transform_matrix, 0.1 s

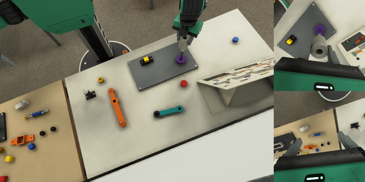R 399 -290 321, 0 0 -100, 0 100 0, 110. L 451 543 207, 0 -1 -100, 71 71 0, 46. Camera 899 310 891, -36 -5 -93, 23 96 -14
right matrix: -1.000 0.000 -0.002 0.399 0.000 1.000 -0.001 -0.290 0.002 -0.001 -1.000 0.321; gripper: 0.110
left matrix: -0.705 0.709 0.003 0.451 0.709 0.705 -0.006 0.543 -0.006 -0.003 -1.000 0.207; gripper: 0.046

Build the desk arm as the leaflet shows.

right matrix: -1.000 0.000 -0.001 0.399 0.000 1.000 -0.001 -0.291 0.001 -0.001 -1.000 0.320
left matrix: -0.706 0.708 0.001 0.447 0.708 0.706 -0.002 0.550 -0.002 -0.001 -1.000 0.192; gripper: 0.036
